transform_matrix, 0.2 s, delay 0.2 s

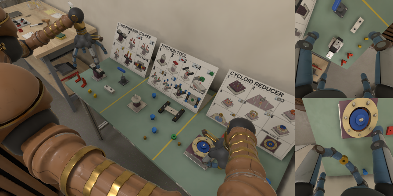R 587 -524 110, 0 -1 -100, 77 -63 0, 22, tips 0 -21 162, 123 0 175, -1 21 162, -116 0 177. L 449 445 214, 0 0 -100, 0 -100 0, 195, tips 0 110 179, 110 0 179, 0 -110 179, -110 0 179. Base. Camera 184 -621 900, 37 57 -73, 81 -59 -6
right matrix: 0.634 0.773 0.002 0.587 0.773 -0.634 -0.005 -0.524 -0.003 0.005 -1.000 0.110; gripper: 0.022; thumb: 0.000 -0.021 0.162; index: 0.123 0.000 0.175; middle: -0.001 0.021 0.162; ring: -0.116 0.000 0.177
left matrix: 1.000 0.000 -0.002 0.449 0.000 -1.000 0.003 0.445 -0.002 -0.003 -1.000 0.214; gripper: 0.195; thumb: 0.000 0.110 0.179; index: 0.110 0.000 0.179; middle: 0.000 -0.110 0.179; ring: -0.110 0.000 0.179
base: 0.000 0.000 0.000

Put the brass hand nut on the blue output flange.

right matrix: 0.591 0.807 -0.003 0.613 0.807 -0.591 0.007 -0.444 0.004 -0.007 -1.000 0.109; gripper: 0.007; thumb: 0.000 -0.015 0.159; index: 0.129 0.000 0.171; middle: 0.000 0.013 0.157
left matrix: 1.000 0.000 -0.001 0.450 0.000 -1.000 0.001 0.446 -0.001 -0.001 -1.000 0.214
